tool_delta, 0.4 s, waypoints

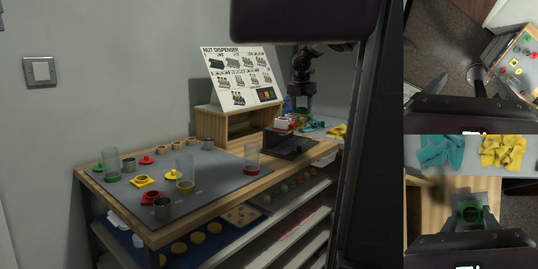R 439 253 1184, 17 97 19, 74 0 -67, 57. L -365 -47 437, 0 100 0, 34 0 94, 110. Base. Camera 411, 0 30 96, 100 1 0

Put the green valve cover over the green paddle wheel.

R500500502500500500516 L500500500 B500500500
